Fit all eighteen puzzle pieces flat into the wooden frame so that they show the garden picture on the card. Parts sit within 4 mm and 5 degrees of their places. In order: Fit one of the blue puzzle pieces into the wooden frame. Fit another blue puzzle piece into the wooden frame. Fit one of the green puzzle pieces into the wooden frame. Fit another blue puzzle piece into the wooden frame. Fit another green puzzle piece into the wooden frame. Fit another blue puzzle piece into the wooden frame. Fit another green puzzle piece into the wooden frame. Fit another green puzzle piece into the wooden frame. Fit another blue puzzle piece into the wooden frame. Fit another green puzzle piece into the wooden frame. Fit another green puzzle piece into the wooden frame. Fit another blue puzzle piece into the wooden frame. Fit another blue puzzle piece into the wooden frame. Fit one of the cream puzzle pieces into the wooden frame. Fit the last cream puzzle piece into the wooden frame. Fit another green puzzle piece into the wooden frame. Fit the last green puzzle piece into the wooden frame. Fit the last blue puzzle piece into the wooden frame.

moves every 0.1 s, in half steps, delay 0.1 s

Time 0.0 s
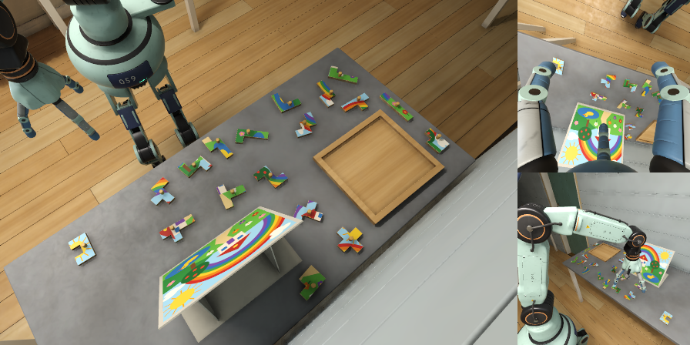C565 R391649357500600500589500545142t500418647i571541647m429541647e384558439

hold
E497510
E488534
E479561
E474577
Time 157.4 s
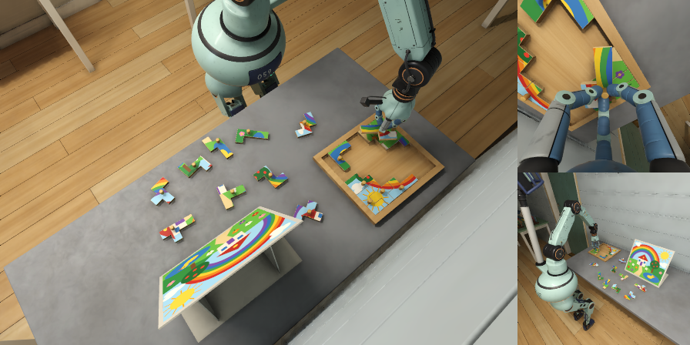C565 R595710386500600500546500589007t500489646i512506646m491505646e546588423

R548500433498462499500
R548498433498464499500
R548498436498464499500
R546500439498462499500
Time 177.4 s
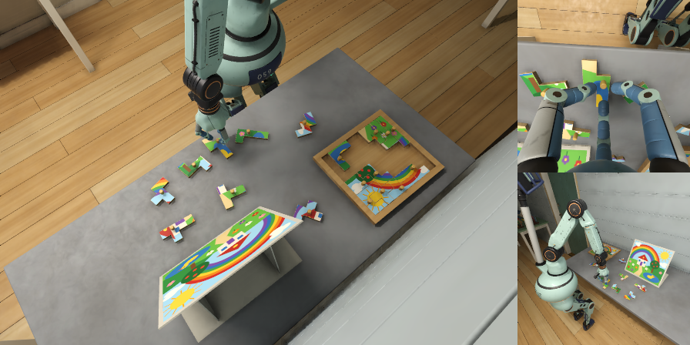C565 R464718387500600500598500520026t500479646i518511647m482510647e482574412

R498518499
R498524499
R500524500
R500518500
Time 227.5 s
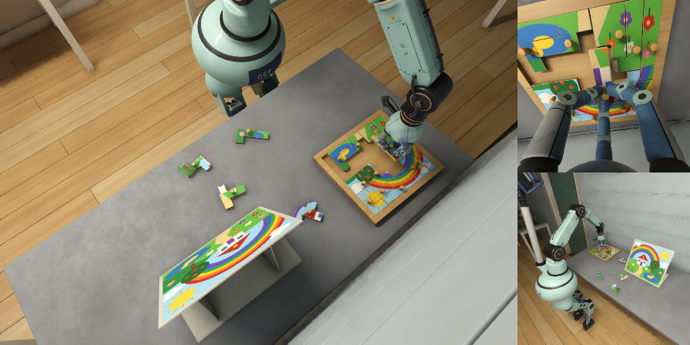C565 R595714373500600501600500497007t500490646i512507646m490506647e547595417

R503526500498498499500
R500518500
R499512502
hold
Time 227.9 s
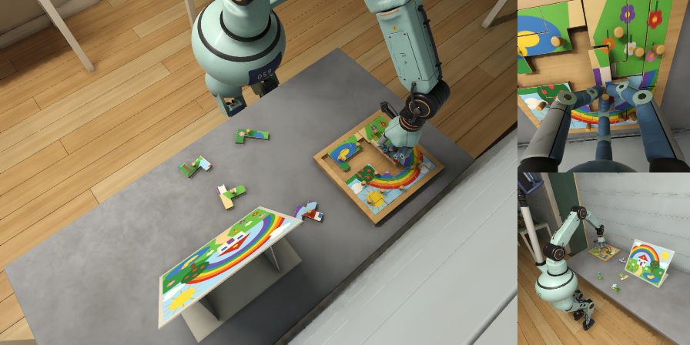C565 R596719373500600500600500499007t500490646i512507646m490506647e548598416

hold
hold
R500500500500502500500
R500502497501506498500t501504498i492497496m507497496
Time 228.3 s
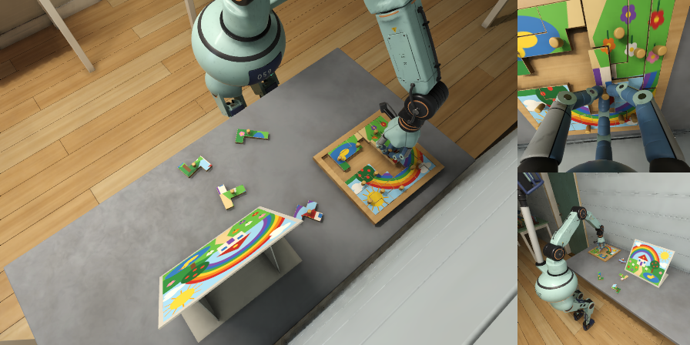C565 R596719373500600500600500498007t500490646i512507646m490506647e548598416

R500506497
R498508499500502500500
R500510500
R500510500
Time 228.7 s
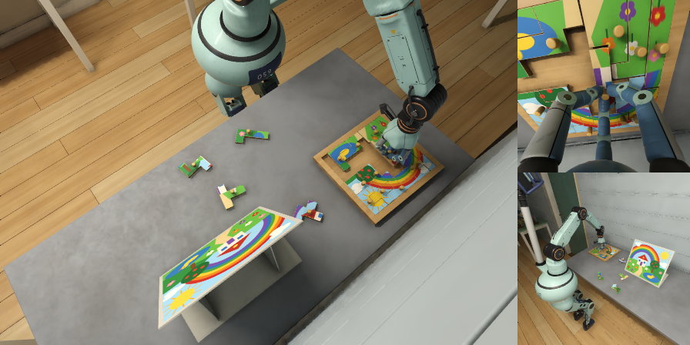C565 R596721372501600501600499496007t500490646i512507646m490506646e548599415

R500506500
hold
hold
hold
R500502503500498500500
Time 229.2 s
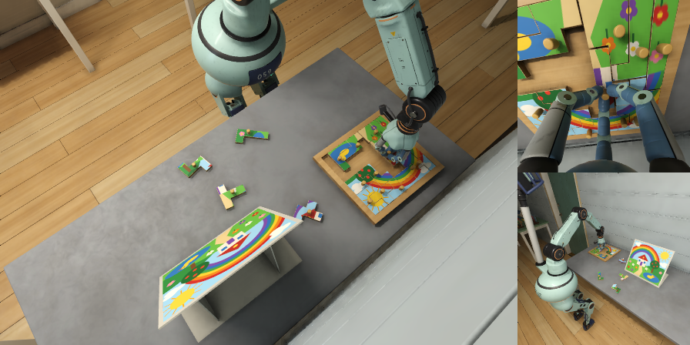C565 R596722372501600500600499496007t500490646i512507646m490506646e549599415

R499504504
R500504503500498500500
R500504500
hold
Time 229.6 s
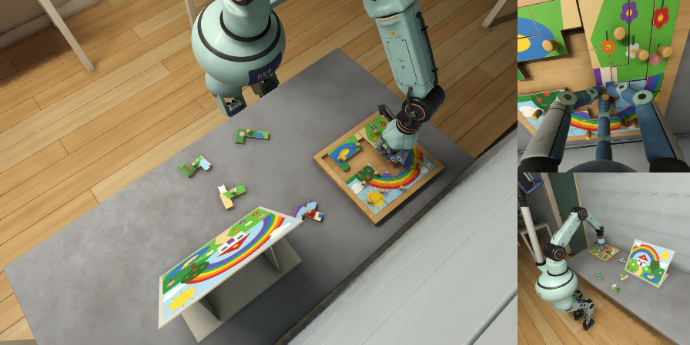C565 R596722373501600500600499497007t500490646i512507646m490506646e549600415

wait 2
Rt500502499i496498498m503498498
Rt500499500i500499500m501500500
Rt500498500i502501500m498501500
Rt500496500i504502500m497502500
Rt500490500i507505500m493504500
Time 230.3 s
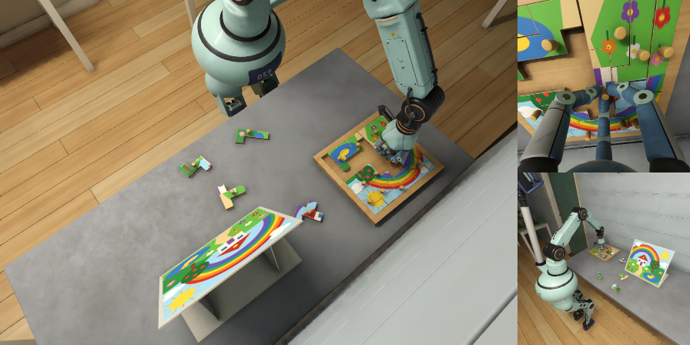C565 R596723373501600501600499497012t500488646i514508646m488507647e549600415

Ri506504500m493504500
Ri502501500m495502500
Rm498501500
hold
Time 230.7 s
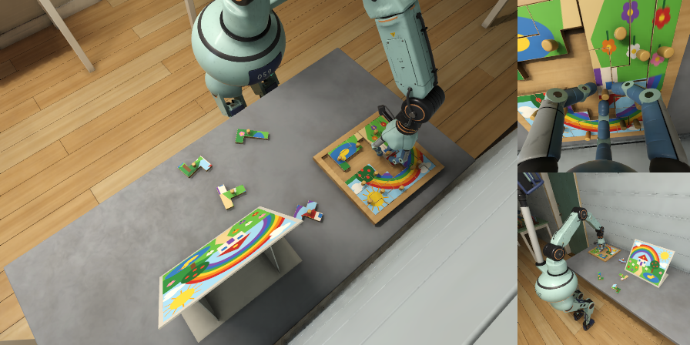C565 R596723373501600501600499497026t500479647i518511646m482510646e549600415

hold
R500496500
R500490500
R500478500
R500468500
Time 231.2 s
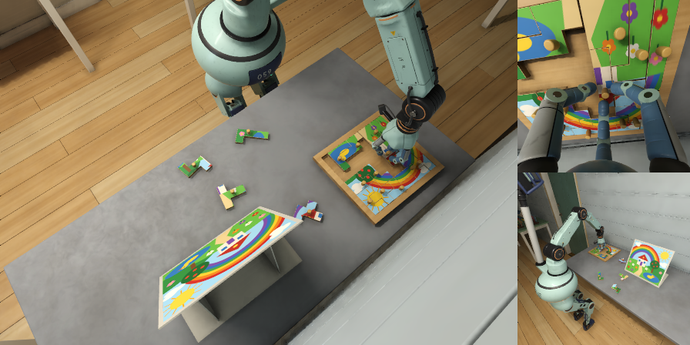C565 R596720373501600500600499497026t500479647i518510646m482511646e548598415

R491460498
R477456497502498501500
R455466489502492501500
R434482483500488500500
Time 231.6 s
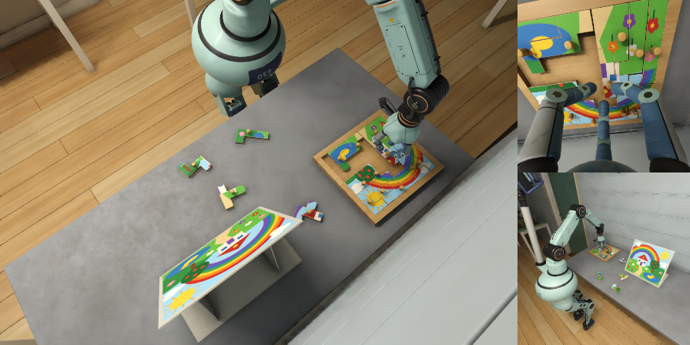C565 R590712372500600501600500500026t500479647i518510646m482511646e544591417

R418494481500482500500
R409498479500478500500
R406498476500478500500
R405498478500478503500
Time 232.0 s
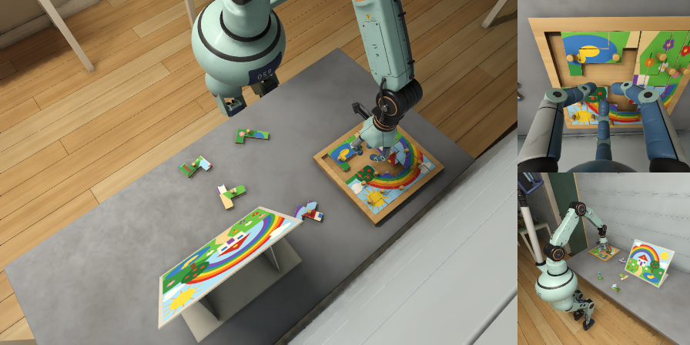C565 R571711367501600501599499515026t500479647i518510646m482511646e534586415

R408500478500478503500
R408504475499476502500
R406504473500476500500
R403502474500478500500
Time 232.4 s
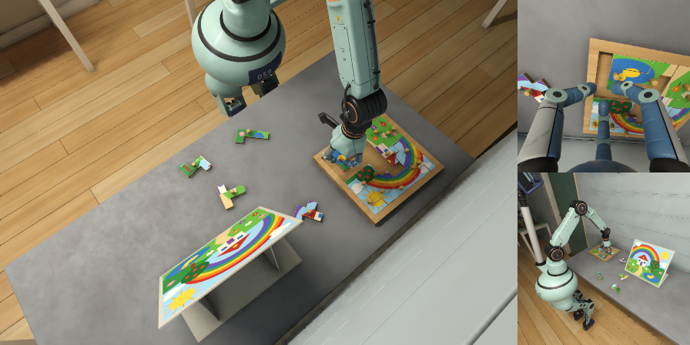C565 R551711362501600501595499532026t500479647i518510646m482511646e525583412

R406500473499478502500
R406500476499476502500
R405500478499478502500
R404500479500478503500
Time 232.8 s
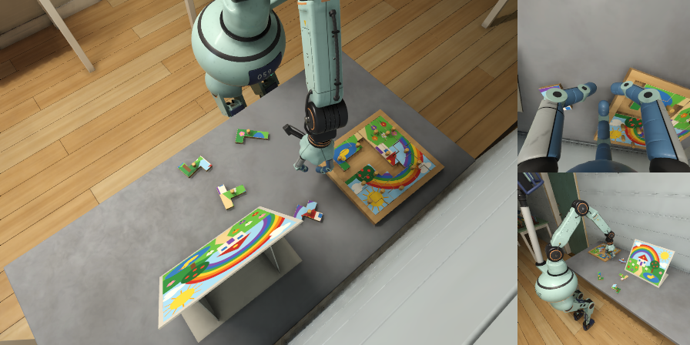C565 R530711356501600500588499548026t500479647i518510646m482511646e515581409

R403500477500476503500
R403500474500476500500
R405498475500478500500
R406496476499478502500
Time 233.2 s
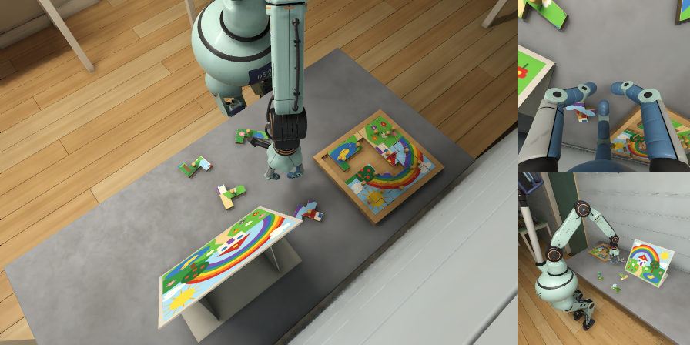C565 R508711351501600501578499563026t500479647i518510646m482511646e505581406

R406496476499478502500
R406500476499476502500
R412502478499476502500
R423504482499478502500
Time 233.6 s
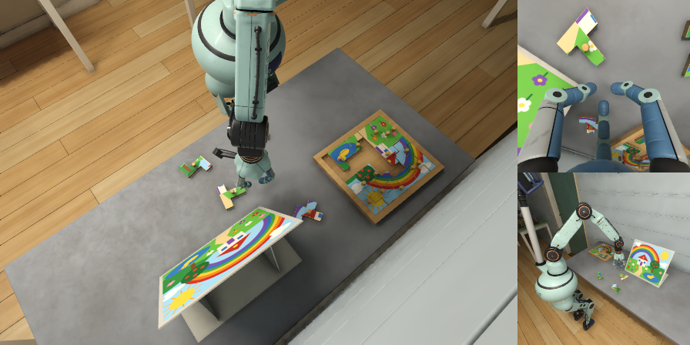C565 R488711346500600500566500575026t500479647i518510646m482511646e496583403

R434510483499480502500
R446518488502484501500
R468524492502490501500
R488530498499494502500
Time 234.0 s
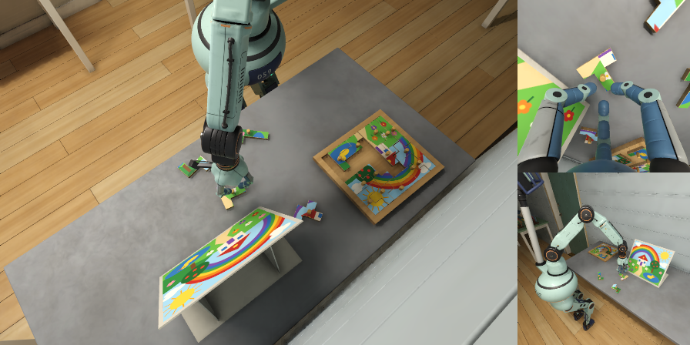C565 R477714343500600501556499583026t500479647i518510646m482511646e490587399

R498524499
R500514500
R500506500
hold
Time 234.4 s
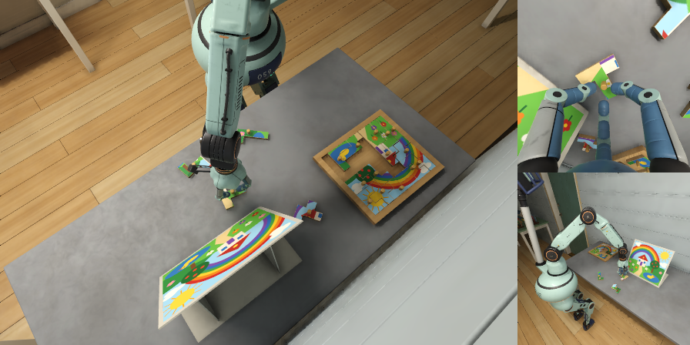C565 R476718343500600500555500584026t500479647i518510646m482511646e489589397

hold
R500508500
R500516500501500498500
R500522500
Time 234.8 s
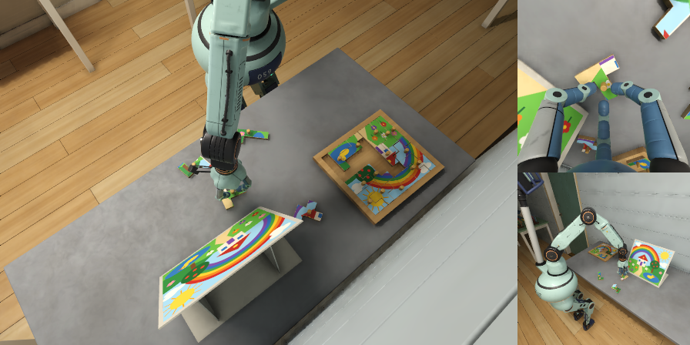C565 R477720343500600500555500584026t500479647i518510646m482511646e489590397

R500524500
R500518500
R500514500
hold
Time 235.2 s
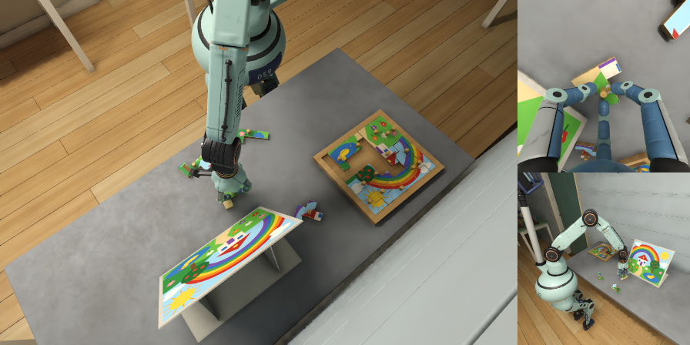C565 R477724343500600501555499584026t500479647i518510646m482511646e489593395

hold
hold
Rt500505500i497498500m504498500
hold
Rt500505500i496498500m504498500
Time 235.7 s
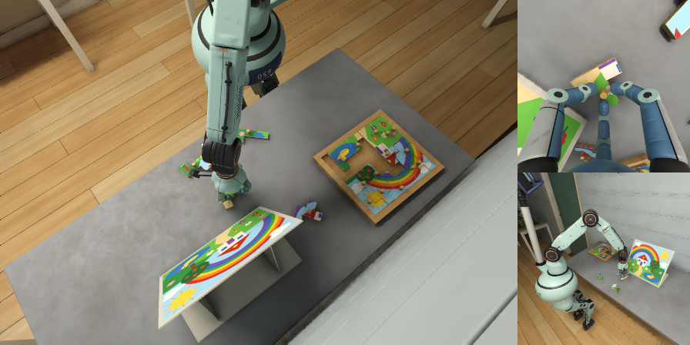C565 R477724343500600501555499584020t500483647i516509646m484509647e489593394

Rt500505500i496498500m504497500
Rt500505500i496498500m504497500
Rt500505500i496498500m504497500
Rt500505500i496498500m505498500
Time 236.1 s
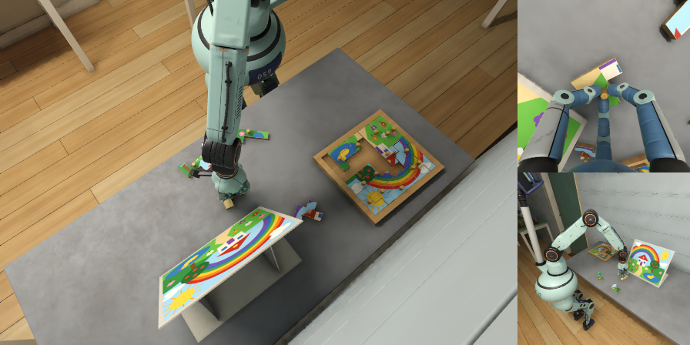C565 R477724343500600501555499584010t500488647i512507647m488506647e489593395

Rt500501499i499499499m501500499
Rt500504498i495497497m505497497
Rt500505496i493496495m507496495
Rt500505497i494496496
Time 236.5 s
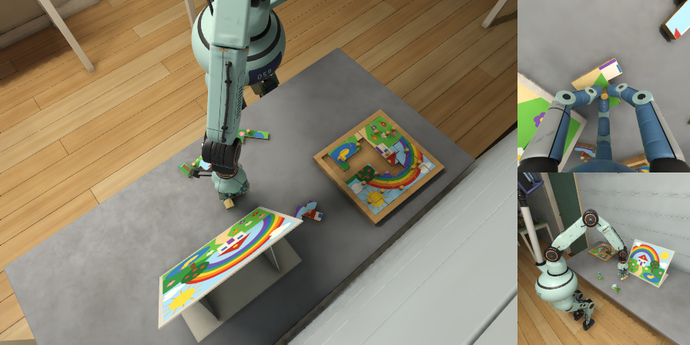C565 R477724343500600501555499584008t500489646i511507646m489506646e489593394

Ri494496497
hold
hold
R500486500
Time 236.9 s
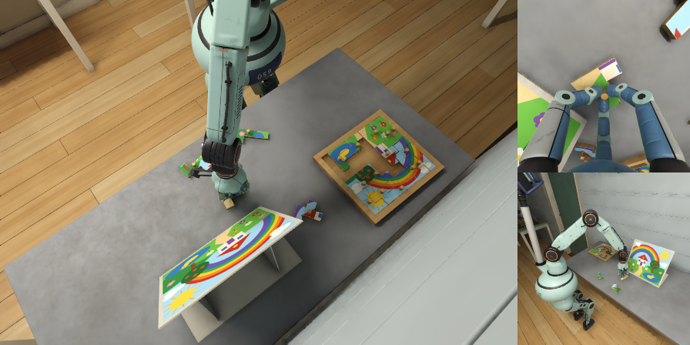C565 R477724343500600501555499584007t500489646i511506646m490506646e489593394

R500472500
R500462500
R500456497
R500458500500506500500
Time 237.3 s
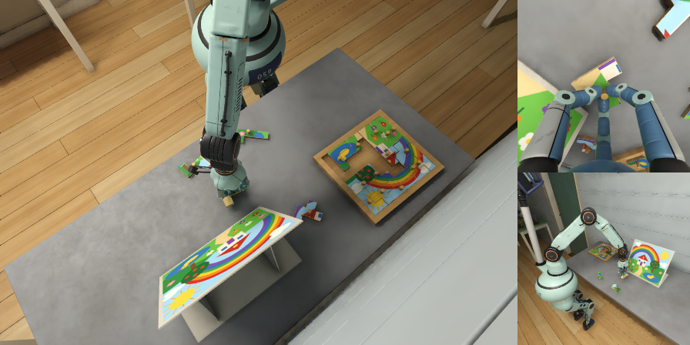C565 R477717343500600500555500584007t500489646i511506646m490506646e489588398

R503466500500512500500
R506476502500522500500
R510482503500530500500
R513490506500536500500
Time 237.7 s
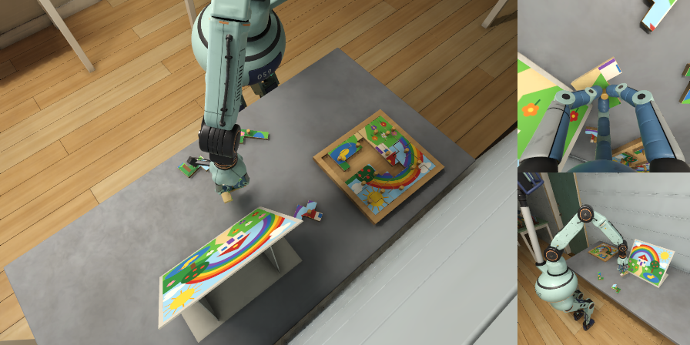C565 R478711343500600500567500574007t500489646i511506646m490506646e490584401

R516496505500538500500
R519498505501538498500
R525500507501536498500
R532500511500538500500
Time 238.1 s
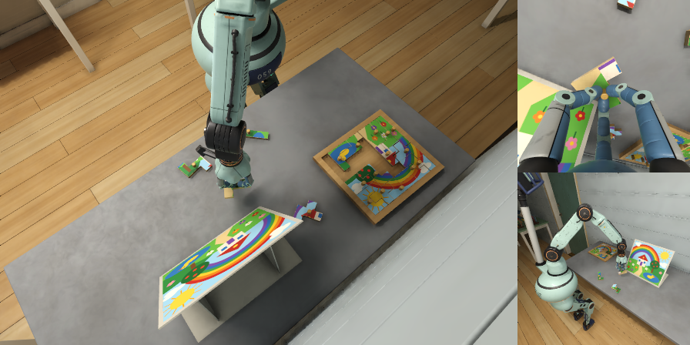C565 R482710345501600500586499552007t500489646i511506646m490506646e492583402

R537498512500538500500
R541500512500538500500
R548500513500538500500
R553500517501538498500i493497497m505496498
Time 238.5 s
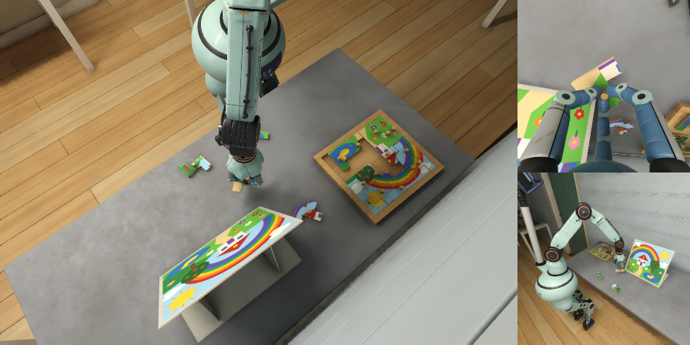C565 R491710347500600500597500525007t500489646i511506646m490506646e497581404

R553500520501538498500
R555500521500536500500
R561500520500536500500
R562500519501538498500m507497496
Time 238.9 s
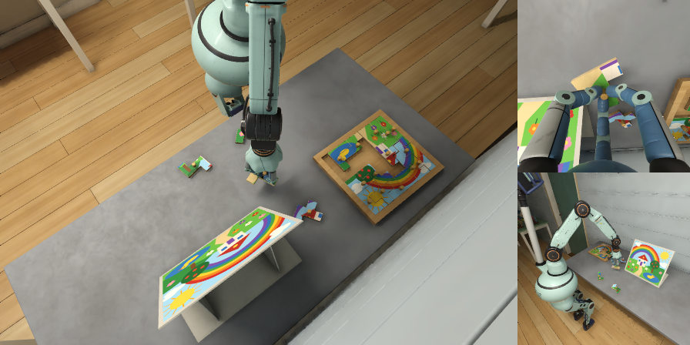C565 R504710352500600500600500496008t500489646i510507646m489505647e503580407

R562500519501538498500
R565498518500538500500
R568498521500538500500
R571498523501538498500
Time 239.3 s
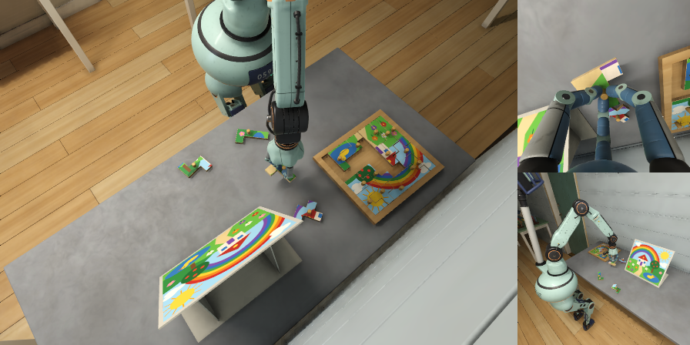C565 R518710356500600500595500468007t500489646i510507646m489506646e510579410

R571498523501538498500
R571498523501538498500
R569500522501536498500
R568500521500536500500
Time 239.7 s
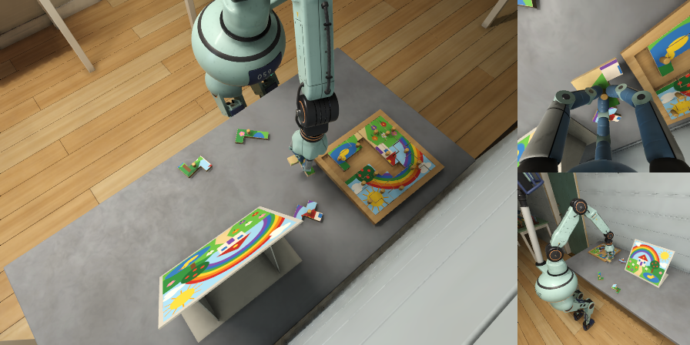C565 R534709361501600500582499442007t500489646i510507646m489506646e517578412

R568500521500538500500
R567500522501538498500
R567498522501538498500
R565498518501538498500
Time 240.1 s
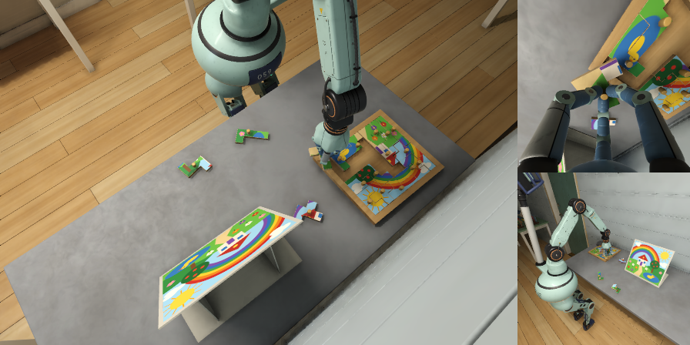C565 R549709366500600500562500421007t500489646i510507646m489506646e524579415

R562500516500538500500
R559502516500538500500
R557500518500538497500
R552500516500538497500
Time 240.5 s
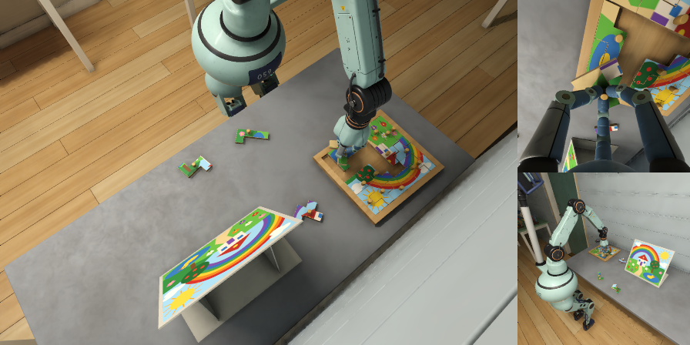C565 R562709370501600500537500407007t500489646i510507646m489506646e529581417

R547498515500538500500
R542500515500538500500
R540500514501538498500
R534500512501538498500
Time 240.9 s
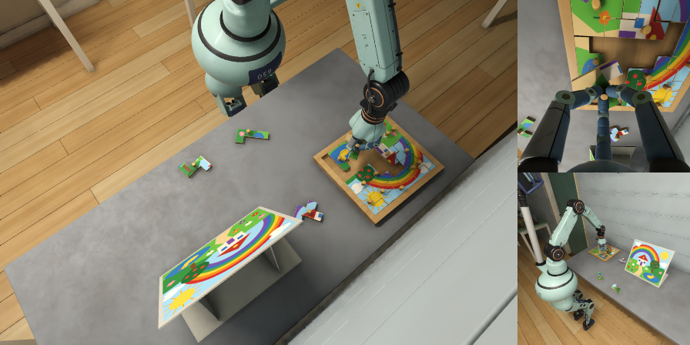C565 R571709373501600500509500400007t500489646i510507646m489506646e534582418

R528500510500538500500t500504498i494495496
R523500506500538500500
R519502505501538498500
R512506504501536498500
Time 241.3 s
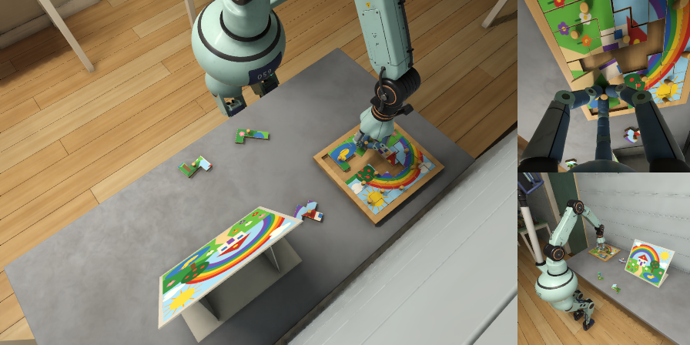C565 R577709375501600500479500402007t500489646i511506646m489506646e536583419

R509510505500532500500
R507518503500524500500
R507524503500516500500
R504526501
